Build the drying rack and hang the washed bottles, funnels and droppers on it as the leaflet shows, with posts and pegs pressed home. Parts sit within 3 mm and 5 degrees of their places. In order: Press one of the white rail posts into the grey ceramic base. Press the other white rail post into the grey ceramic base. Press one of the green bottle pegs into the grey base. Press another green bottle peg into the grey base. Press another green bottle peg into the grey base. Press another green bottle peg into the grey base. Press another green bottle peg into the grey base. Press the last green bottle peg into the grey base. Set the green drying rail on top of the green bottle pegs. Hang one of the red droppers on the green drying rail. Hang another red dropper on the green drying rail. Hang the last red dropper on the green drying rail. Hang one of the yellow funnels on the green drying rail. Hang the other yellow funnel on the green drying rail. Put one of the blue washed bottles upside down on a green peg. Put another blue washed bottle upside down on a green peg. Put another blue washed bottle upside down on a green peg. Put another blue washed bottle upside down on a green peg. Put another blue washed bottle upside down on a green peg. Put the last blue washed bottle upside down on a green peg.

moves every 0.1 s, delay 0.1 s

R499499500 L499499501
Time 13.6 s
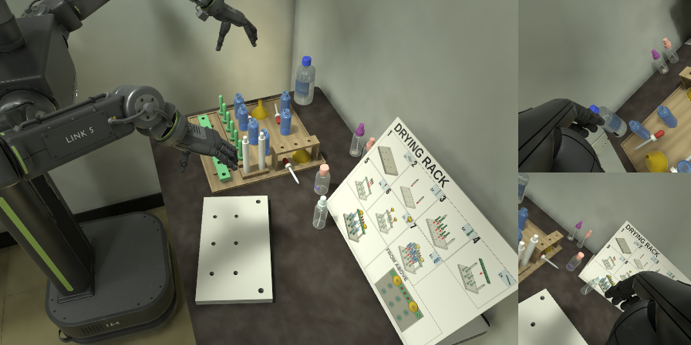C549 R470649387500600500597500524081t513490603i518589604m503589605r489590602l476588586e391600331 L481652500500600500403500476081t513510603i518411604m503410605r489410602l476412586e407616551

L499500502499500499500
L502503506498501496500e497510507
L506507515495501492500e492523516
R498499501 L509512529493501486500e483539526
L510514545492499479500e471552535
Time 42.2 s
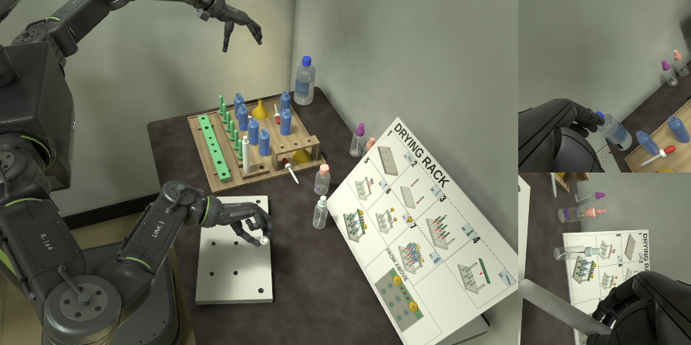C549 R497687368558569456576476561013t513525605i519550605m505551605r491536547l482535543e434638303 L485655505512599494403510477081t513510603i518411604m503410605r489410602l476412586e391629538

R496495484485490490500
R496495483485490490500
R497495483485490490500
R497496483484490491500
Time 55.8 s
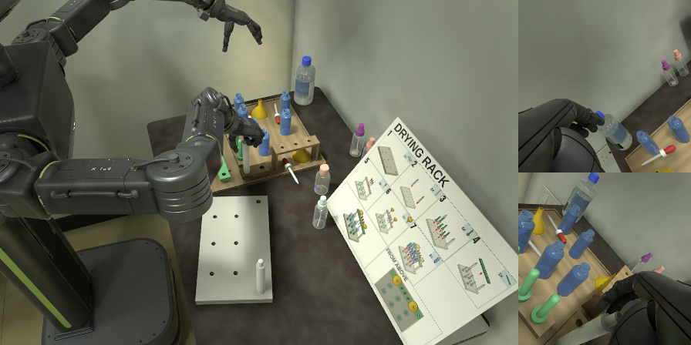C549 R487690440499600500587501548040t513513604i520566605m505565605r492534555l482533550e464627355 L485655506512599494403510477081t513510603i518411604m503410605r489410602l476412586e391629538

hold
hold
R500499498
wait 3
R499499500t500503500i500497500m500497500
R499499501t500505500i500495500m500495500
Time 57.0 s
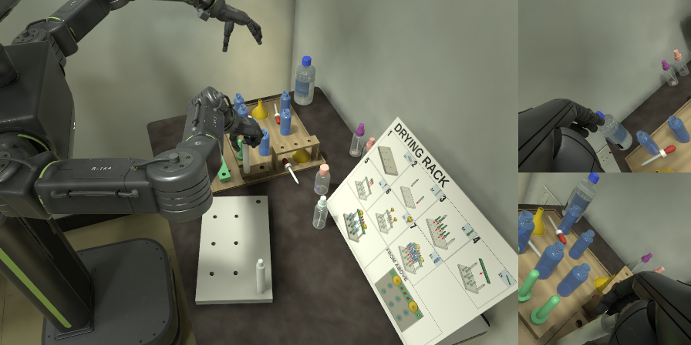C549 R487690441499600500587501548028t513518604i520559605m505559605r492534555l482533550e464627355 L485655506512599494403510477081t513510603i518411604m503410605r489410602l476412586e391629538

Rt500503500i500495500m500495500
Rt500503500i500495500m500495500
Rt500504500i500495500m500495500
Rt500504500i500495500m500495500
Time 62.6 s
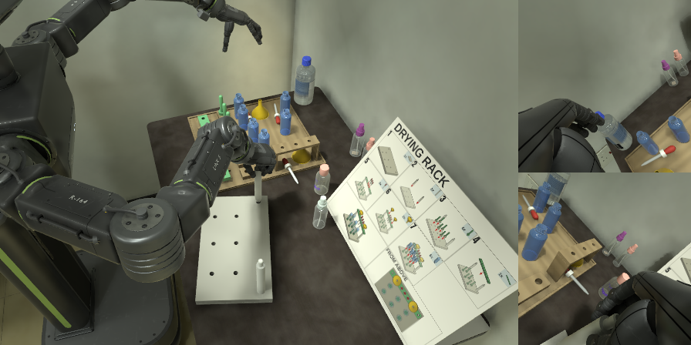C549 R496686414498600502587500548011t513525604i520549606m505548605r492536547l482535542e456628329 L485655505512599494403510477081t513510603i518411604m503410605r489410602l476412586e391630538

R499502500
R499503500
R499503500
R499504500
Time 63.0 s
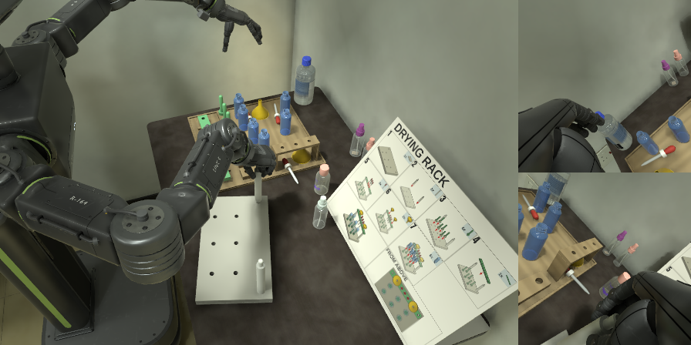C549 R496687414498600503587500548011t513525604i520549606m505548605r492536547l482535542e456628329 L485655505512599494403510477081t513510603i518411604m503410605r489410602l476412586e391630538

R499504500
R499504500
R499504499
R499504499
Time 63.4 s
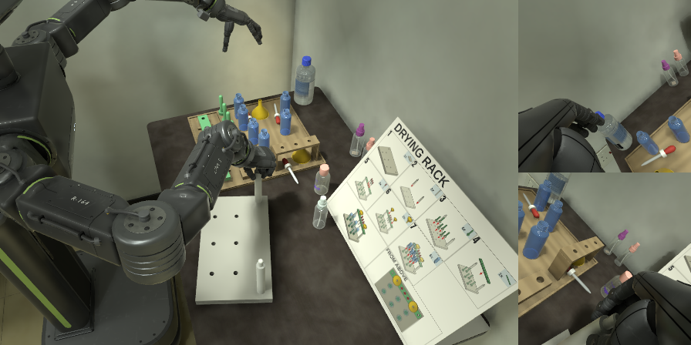C549 R496688414498600503587500548011t513525604i520549606m505548605r492536547l482535542e456629329 L485655505512599494403510477081t513510603i518411604m503410605r489410602l476412586e391630538

R499504499
hold
R499503499
hold
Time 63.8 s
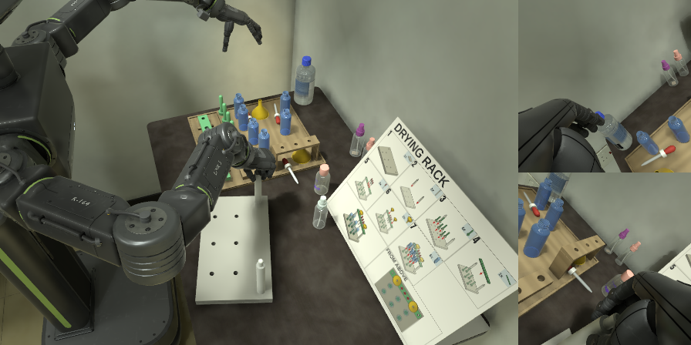C549 R496690414499600503587500548011t513525604i520549606m505548605r492536547l482535542e456630329 L484655505512599494403510477081t513510603i518411604m503410605r489410602l476412586e391630538

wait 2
R499503500
R499505500i498492497m499495498r499501500
R499506499
R499507499
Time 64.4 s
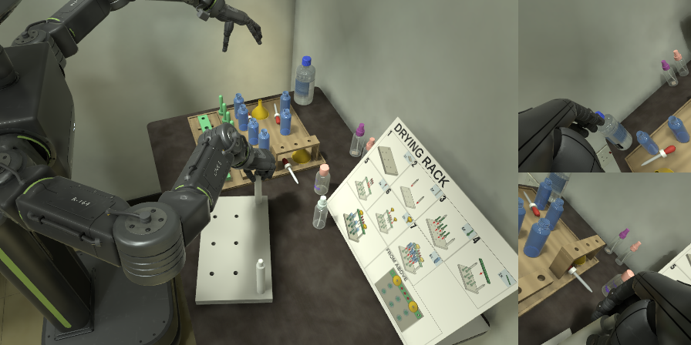C549 R496690414499600503587500548011t512525604i520548606m505548605r491536547l482535542e456630329 L484655505512599494403510477081t513510603i518411604m503410605r489410602l476412586e391630538

hold
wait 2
R499503499
R499501498e500497501
R499499498
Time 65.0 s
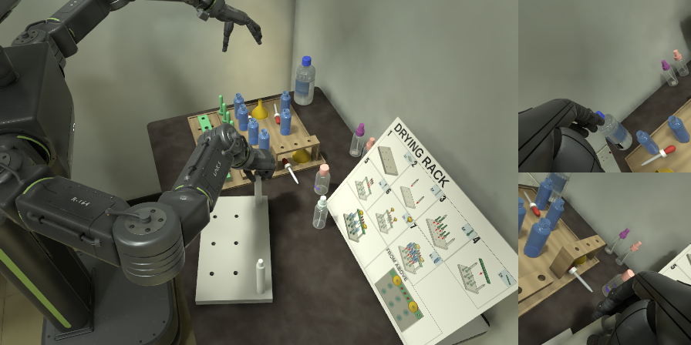C549 R495690414499600503587500548011t512525604i520548605m504548605r491536547l482535542e456630329 L484655506512599494403510477081t513510603i518411604m503410605r489410602l476412586e391630538

R499497499
R499497499
R499496499
hold
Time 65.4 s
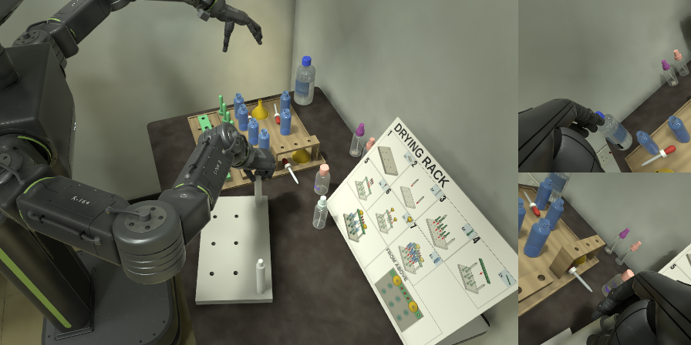C549 R495690414498600503587500548011t513525604i520549606m504548605r491536547l482535542e456629329 L485655506512599494403510477081t513510603i518411604m503410605r489410602l476412586e391630538

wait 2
Rt501507498i499496498m500498499
Rt499500500i500499500m500499500
Rt500499500i500501500m500501500
Rt500499500i500501500m500502500
Rt500498500i500502500m500502500
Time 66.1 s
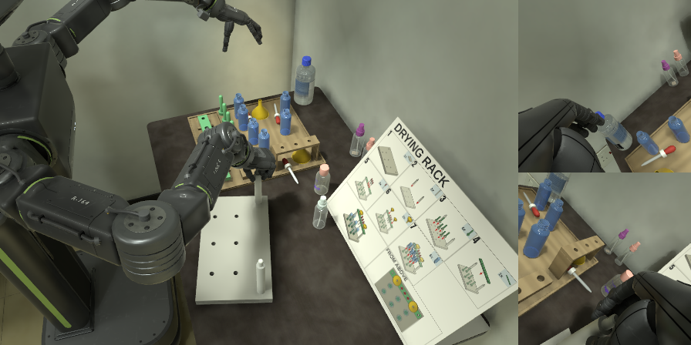C549 R495689414499600503587500548014t512523604i520550606m504549606r491536547l482535542e456629329 L485655505512599494403510477081t513510603i518411604m503410605r489410602l476412586e391630538

Rt500497500i500503500m500503500
Rt500493500i500509500m500509500r500498502l500499502
Rt500496500i500508499r500499502l500499504
Rt500499500r500498505l500499503
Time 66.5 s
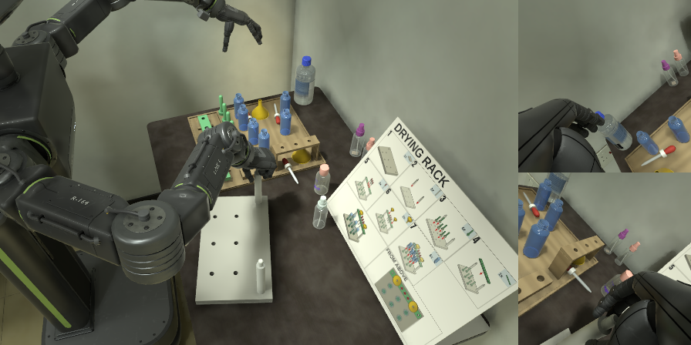C549 R496689414499600503587500548025t512519604i520557606m504556606r491535548l481534544e456629329 L485655505512599494403510477081t513510603i518411604m503410605r489410602l476412586e391630538

Rm501502499r500500504l501499505
R499498500r500500502
R499493500r500500502
R499486501
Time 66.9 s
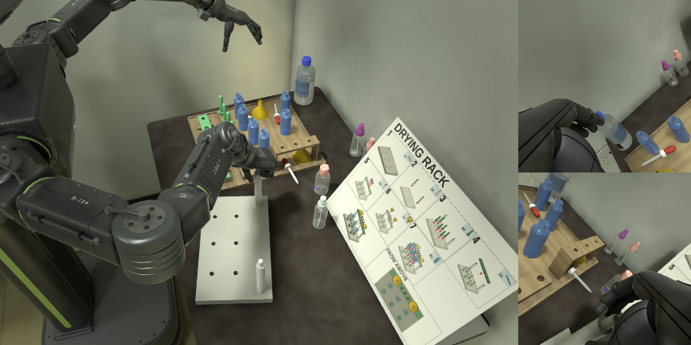C549 R495689414498600503587500548028t512519604i520560605m505559605r491535553l482533549e456629329 L485655505512599494403510477081t513510603i518411604m503410605r489410602l476412586e391630538

R499478500r500500502l500500501
R498474502
R497474504r500500501
R495479510500499500500
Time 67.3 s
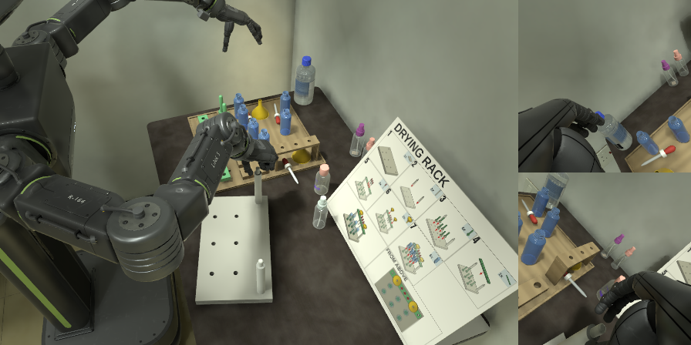C549 R495682414498600503588500548028t512519604i520560605m505559605r491534555l482533550e455626329 L485655505512599494403510477081t513510603i518411604m503410605r489410602l476412586e391630538

R493489519500496500500r500499501
R490499530499493500500e511495525
R486508541499491499500e514498534
R484512548499490499500e516501541
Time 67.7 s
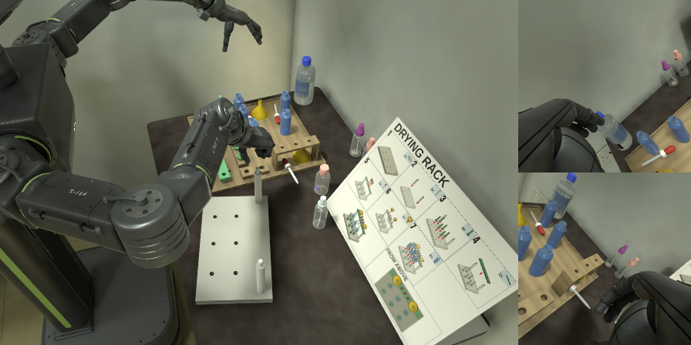C549 R493679421498600502585500553028t512519604i520560605m505559605r491534556l482533550e457624333 L485655505512599494403510477081t513510603i518411604m503410605r489410602l476412586e391630538

R483514551499490499500e515505544
R483514550499490499500e513506545
R484513548500490499500e511507543
R486513542500491499500e508508538
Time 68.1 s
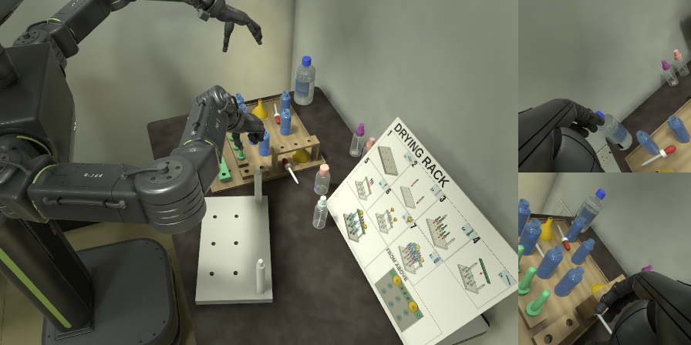C549 R488683438499600500578501562028t512519604i520560605m505559605r491533556l482533550e462624347 L485655506512599494403510477081t513510603i518411604m503410605r489410602l476412586e391630538

R488513534500492499500e506508531
R490514524
R493513516500497500500
R495514510
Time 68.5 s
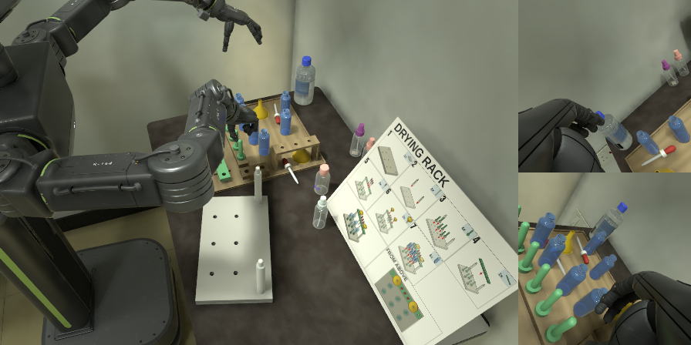C549 R484688450500600499573501569028t512519604i520560605m505559605r491533556l482533550e464627359 L485655506512599494403510477081t513510603i518411604m503410605r489410602l476412586e391629538

R497516506501499500500
R497517504
R498518503
R498517503
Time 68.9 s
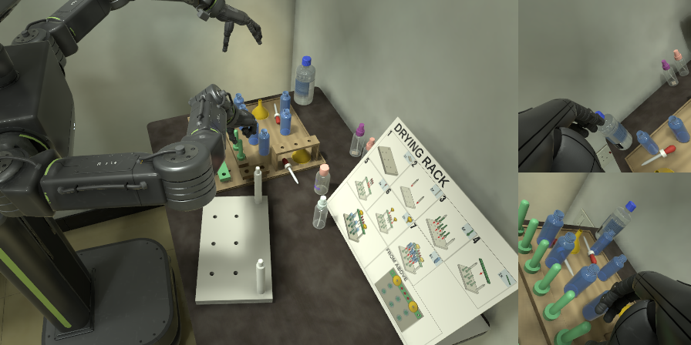C549 R483694452499600500572501569028t512519604i520560605m505559605r491533556l482533550e465630362 L485655506512599494403510477081t513510603i518411604m503410605r489410602l476412586e391629538

R499515502
R498511501
hold
hold
